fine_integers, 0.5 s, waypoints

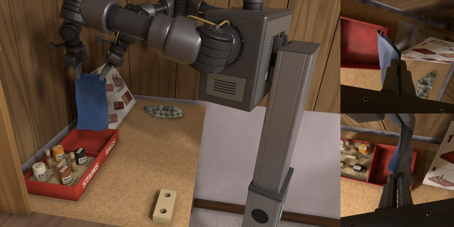R 607 127 325, 37 38 -85, 72 -70 0, 4. L 700 172 326, 22 -23 -95, 37 -88 29, 4. Base. Camera -226 920 683, 48 -77 -42, -84 -54 3
60717,12750,32473,-26100,-11002,-7505,420,69969,17202,32612,28008,5833,2470,350,0,0,0

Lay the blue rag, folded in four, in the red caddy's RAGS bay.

56341,23330,16212,-24945,-10462,-9445,643,65649,27885,16460,27985,5802,2506,0,10,-1,2
